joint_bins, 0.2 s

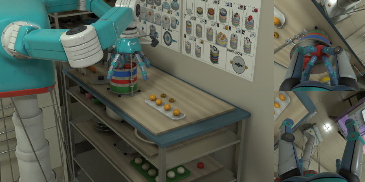R joints 68 83 -50 123 -77 97 33, 364 -333 289, 0 0 -100, -92 -40 0, 126, tips 0 -83 117, 83 0 117, 0 83 117, -83 0 117. L joints 81 46 -82 105 -93 79 -87, 428 145 147, 1 0 -100, -95 -30 -1, 23, tips 0 18 122, 19 0 122, 0 -18 122, -18 0 122. Torso joints 507. Base. Camera 63 -1543 750, 24 89 -39, 96 -27 -2

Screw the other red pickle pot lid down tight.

127 128 128 128 127 127 128 255 128 128 128 128 128 128 128 128 128 128 128 128 131 128 122 128 130 123 56 57 128 128 128 128 128 128 128 128 129 128 128 128 130 128 128 128
